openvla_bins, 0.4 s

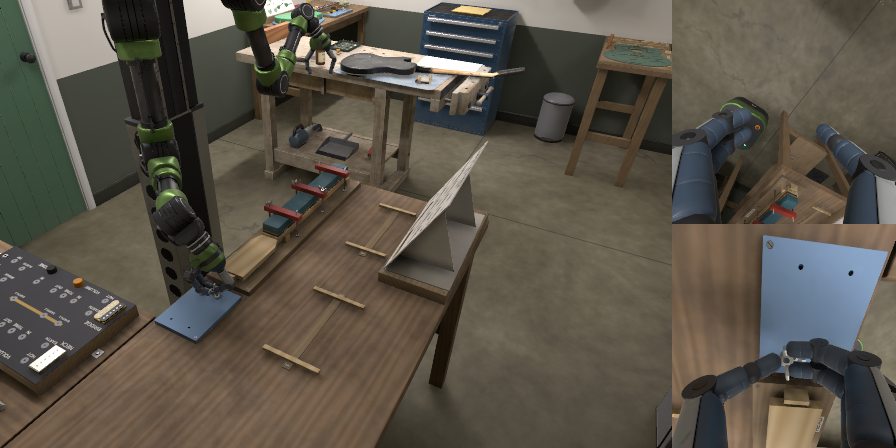R -317 178 1245, -2 82 57, -96 -18 23, 4, tips 0 -11 129, 12 10 131, -12 10 131. L -68 -660 2066, -2 82 57, 100 1 3, 71, tips 0 45 145, 12 -43 146, -12 -44 146. Base. Camera 1787, 2 -82 -57

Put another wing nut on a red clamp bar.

152 87 146 129 83 96 1 128 128 128 128 127 127 128 128 128 128 128 128 128 128 128 144 128 128 128 128 128 128 128 128 128 128 128 128
